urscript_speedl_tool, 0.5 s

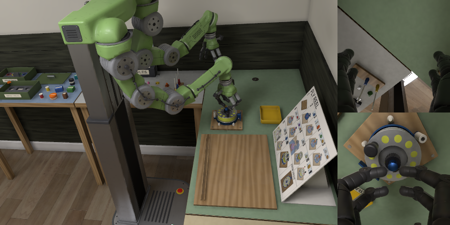R 198 956 1350, 11 99 10, -68 0 73, 17, tips 18 -17 131, 18 16 131, -18 16 131, -18 -17 131. L 146 863 1670, 0 100 0, 54 0 -84, 126, tips 18 74 147, 18 -74 147, -18 -74 147, -18 74 147. Base. Camera 1041, -7 58 81, 99 12 0

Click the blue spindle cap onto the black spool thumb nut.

speedl(in_tool([0.003, 0.001, 0.029, 0.00, 0.00, 0.00]), a=5) # right
rq_move(242) # right
set_thumb([0.000, 0.012, 0.000]) # right
set_index([0.000, -0.010, 0.000]) # right
set_middle([0.000, -0.011, 0.000]) # right
set_ring([0.000, 0.010, 0.000]) # right
speedl(in_tool([0.000, 0.000, 0.000, 0.00, 0.00, 0.00]), a=5) # left
rq_move(0) # left
set_thumb([0.000, 0.000, 0.000]) # left
set_index([0.000, 0.000, 0.000]) # left
set_middle([0.000, 0.000, 0.000]) # left
set_ring([0.000, 0.000, 0.000]) # left
set_base([0.000, 0.000, 0.000])
